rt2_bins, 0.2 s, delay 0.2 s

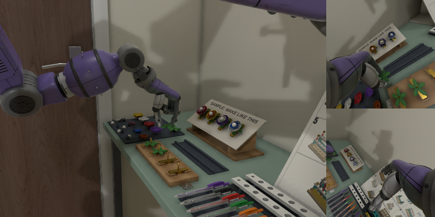R 493 -163 372, 0 0 -100, 95 30 0, 96, tips 15 -12 123, 21 106 124, 4 106 125, -13 107 122. L 520 216 70, 1 0 -100, -99 13 0, 12, tips 15 -27 125, 15 -63 126, 6 -44 71, -10 -40 63. Base. Camera 83 -458 339, 51 82 -27, 85 -53 1

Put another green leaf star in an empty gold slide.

0 128 128 128 128 128 128 0 128 128 128 128 128 128 128 128 128 128 128 128 111 101 127 128 128 128 255 128 128 128 128 128 128 128 128 128 128 128 128 128 128 128
